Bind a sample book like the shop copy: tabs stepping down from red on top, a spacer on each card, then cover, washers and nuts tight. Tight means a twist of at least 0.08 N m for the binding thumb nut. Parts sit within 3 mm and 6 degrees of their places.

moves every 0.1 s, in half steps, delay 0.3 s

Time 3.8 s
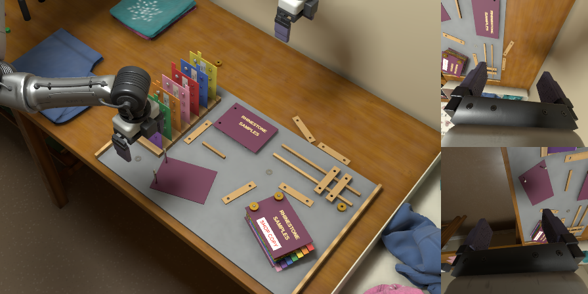C554 R455778452500600500564500577094e375742467 L546759528500600501564499577094e519742599

hold
R500494500 L500494500
R500480500e500482500 L500480500e500482500
R501462498e500464500 L500462500e500464500
R501454498e500454500 L501454498e500454500
R500460500e500456500 L501460498e500456500
R499472502e499466502 L500470500e499466502
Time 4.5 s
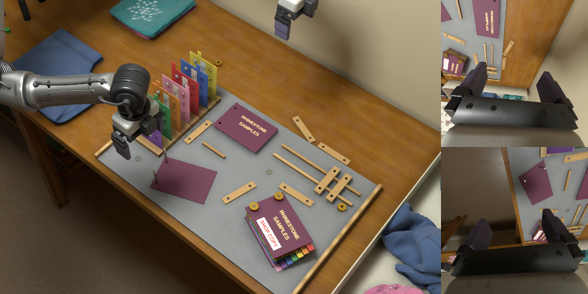C554 R455775452500600500564500577094e375741467 L546756528500600501564499577094e519741599

R500486500
hold
hold
hold
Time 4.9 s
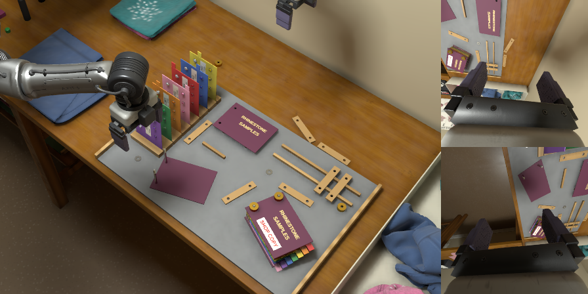C554 R455767452500600500564500577094e375732467 L546749528500600501564499577094e519732599

hold
hold
B501500497
B503500491
B505500485
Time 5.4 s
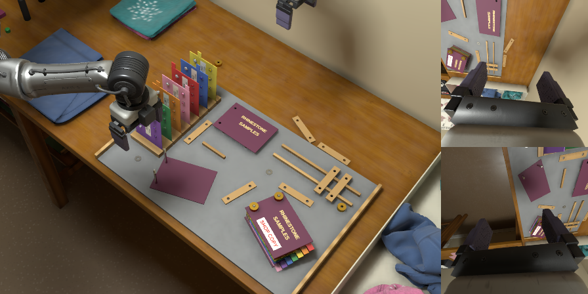C554 R455767452500600500564500577094e375732467 L546749528500600501564499577094e519731599

B507500479
B509500473
B511501467
B513501462
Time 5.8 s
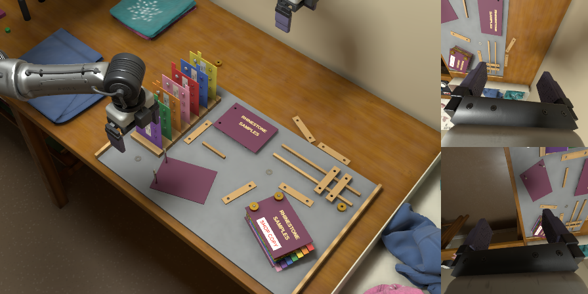C554 R452767450500600500566500575094e373732467 L545749524500600501566499575094e520731596

B516501457
R498500499 B519502452
B521504447
B523505442
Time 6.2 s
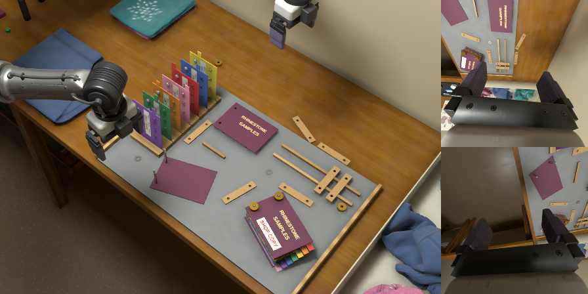C554 R443767444500600500573500569094e365732467 L542749509500600501572499569094e523731582

B526506437
B528507433
B530510429
B532513426
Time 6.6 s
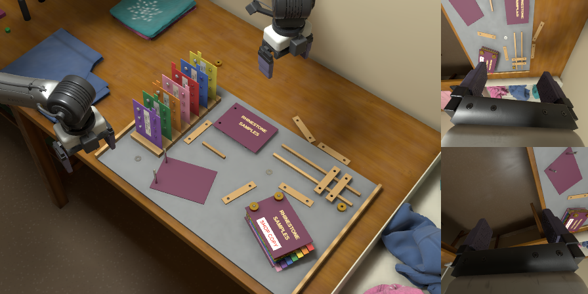C554 R426767435500600500582500557094e354732470 L535749484500600501582499557094e527731559

B534515423
B535518421
B536522418
B536525416
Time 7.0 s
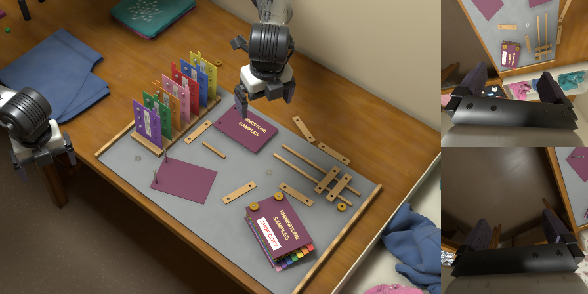C554 R405767427500600500592500538094e342732477 L522749453501600501592499539094e530731528

B536527414
B535530413
B533533412
B531536412
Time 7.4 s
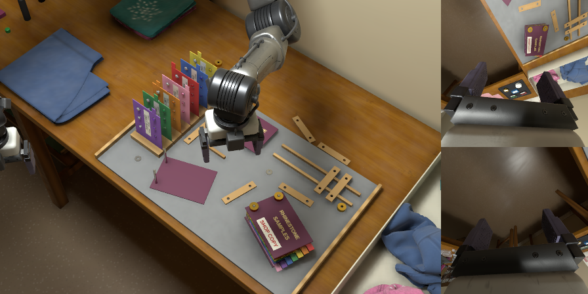C554 R384767425500600500599500515094e334732489 L503749422501600501599499516094e529731494

B528538412
B525538413
B523539414
B520540415
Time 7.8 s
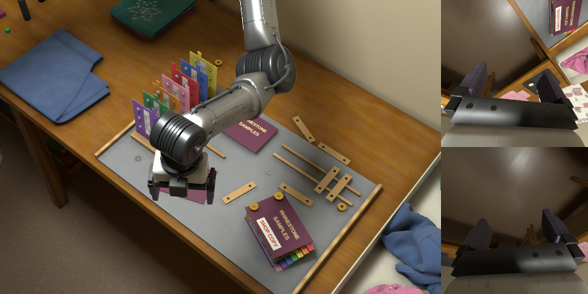C554 R366767431500600500599500489094e334732506 L480749398501600501599499490094e523731460

B516539417
B513538419
B510537421
B508536424
